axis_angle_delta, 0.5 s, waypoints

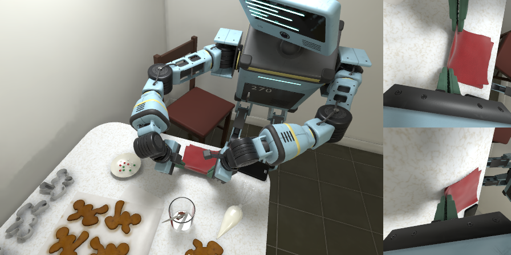R 568 -289 32, -39 37 -84, -91 -1 41, 3. L 568 -172 33, -11 -42 -90, -99 -1 12, 3. Camera 1030 -127 722, -68 -19 -70, -30 95 4

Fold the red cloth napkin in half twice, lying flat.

right position: 1.6 0.1 -0.2; rotation: -0.57 -0.80 -0.18 0.4; gripper: 0.3
left position: 1.5 0.0 -0.3; rotation: -0.08 -0.97 0.25 1.8; gripper: 0.3
